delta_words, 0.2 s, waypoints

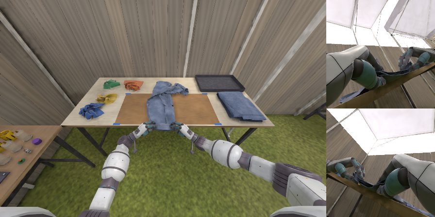R 72 721 508, -77 35 53, -28 -93 22, 1, tips 15 44 154, 25 65 155, 6 67 156. L -69 721 517, 77 35 53, -28 94 -22, 1, tips 21 -44 154, 31 -66 155, 5 -65 155. Base. Head 0 45. Camera 1546, 0 71 71, 100 0 0

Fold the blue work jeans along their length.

R right 2 up 58 away 27 tipnear 5 close 1t509533488i503480492m500489494 L left 3 up 57 away 22 tipnear 10 close 1t504470489i498520492m501510495 B500500500 E500496
